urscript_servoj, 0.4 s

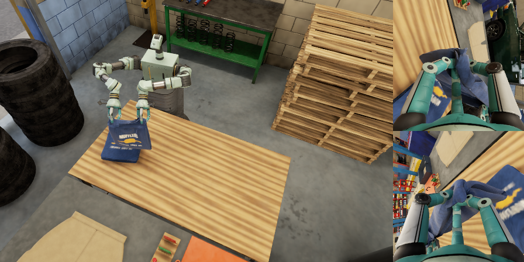R joints 113 25 -95 82 -130 69 34, 725 -86 348, 80 20 -57, -55 -13 -82, 6, tips 0 -19 145, -2 5 139, -9 1 143. L joints 123 17 -106 89 -144 95 60, 678 101 347, 80 20 -56, 55 14 83, 7, tips 0 18 145, 11 -2 143, 2 -6 139. Torso joints 279. Base. Camera 1592 646 1604, -60 -11 -80, -24 97 4
servoj([1.9769, 0.4436, -1.6613, 1.4298, -2.2730, 1.1971, 0.5882]) # right
rq_move(244) # right
set_thumb([0.000, -0.019, 0.145]) # right
set_index([-0.002, 0.005, 0.139]) # right
set_middle([-0.009, 0.001, 0.143]) # right
servoj([2.1396, 0.3025, -1.8572, 1.5577, -2.5082, 1.6578, 1.0410]) # left
rq_move(242) # left
set_thumb([0.000, 0.018, 0.145]) # left
set_index([0.011, -0.002, 0.143]) # left
set_middle([0.002, -0.006, 0.139]) # left
set_torso([0.279])
set_base([0.000, 0.000, 0.0000])

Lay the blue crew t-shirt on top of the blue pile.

servoj([1.8403, 0.4467, -1.5934, 1.2112, -2.2814, 0.9249, 0.4902]) # right
rq_move(206) # right
set_thumb([0.000, 0.011, 0.126]) # right
set_index([-0.022, -0.013, 0.116]) # right
set_middle([0.025, -0.014, 0.113]) # right
servoj([2.0528, 0.1266, -1.9390, 1.2864, -2.6102, 1.5219, 1.1315]) # left
rq_move(207) # left
set_thumb([0.000, -0.012, 0.126]) # left
set_index([-0.024, 0.014, 0.113]) # left
set_middle([0.022, 0.013, 0.116]) # left
